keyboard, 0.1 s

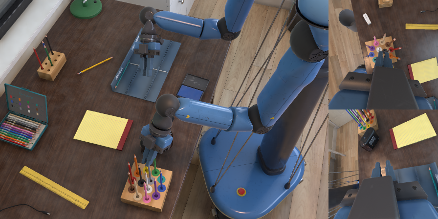R -99 1177 1010, -7 69 -72, -92 23 30, 16. L -82 1151 603, -32 87 -38, -77 0 64, 6. Base. Camera 1357, -2 82 58, 100 2 0

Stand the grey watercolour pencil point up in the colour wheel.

L> f5 w1 x6
